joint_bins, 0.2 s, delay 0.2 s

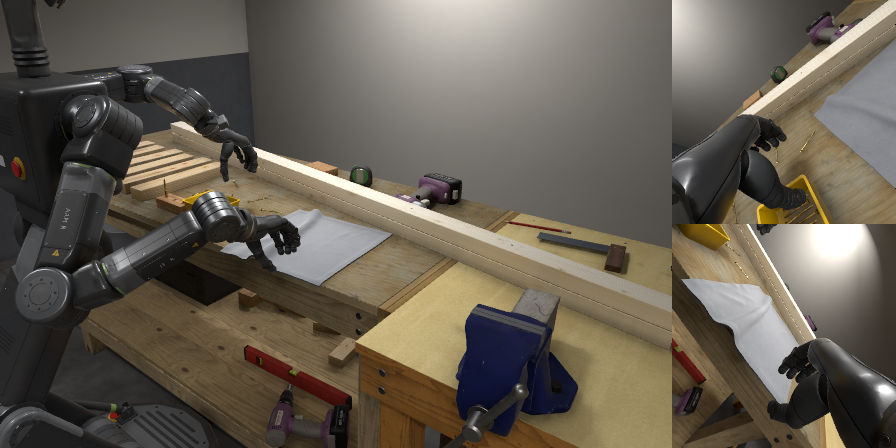R joints -41 14 62 135 77 -66 -51, 212 -452 966, 36 -15 -92, 90 32 30, 40, tips 15 19 124, 21 74 125, 4 75 125, -13 75 122, -28 77 109. L joints 91 1 -94 103 50 -90 98, 408 -118 1040, 5 -1 -100, -99 10 -5, 72, tips 15 -4 125, 21 -91 125, 4 -90 125, -12 -90 122, -28 -89 109. Torso joints 369. Camera -490 -1189 1483, 71 58 -40, 63 -78 -1

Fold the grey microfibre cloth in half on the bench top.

153 163 113 108 124 108 168 106 128 128 128 128 128 128 128 128 128 128 128 128 128 128 128 119 107 127 120 118 122 131 115 128 123 128 128 132 128 128 131 128 128 128 128 128 132 128 128
